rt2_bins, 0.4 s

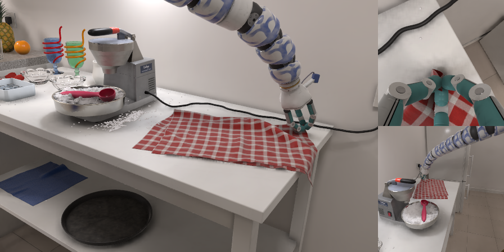R 893 -638 34, 44 -25 -86, -79 -57 -24, 0, tips 0 -7 147, 6 5 148, -8 5 146. Camera -137 -893 406, 78 51 -36, 56 -83 3

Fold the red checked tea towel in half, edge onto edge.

0 130 128 122 128 128 128 169 128 128 128 128 128 128 128 128 128
